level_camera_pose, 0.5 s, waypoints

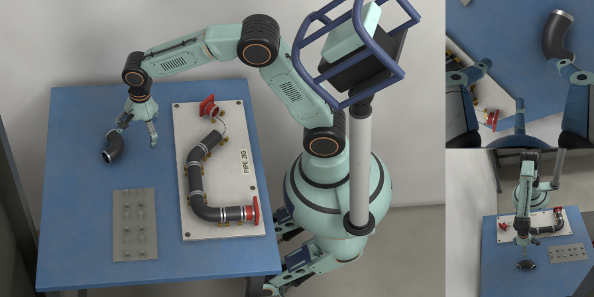R -178 1510 1338, 1 100 0, -54 0 84, 102, tips 0 -59 147, 51 30 146, -51 29 146. Camera 2453, 3 76 65, 100 -4 0
R455877584501600500446500584102t500500500i500500500m500500500

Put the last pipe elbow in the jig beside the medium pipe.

R438881583499600500456500590103m499500500
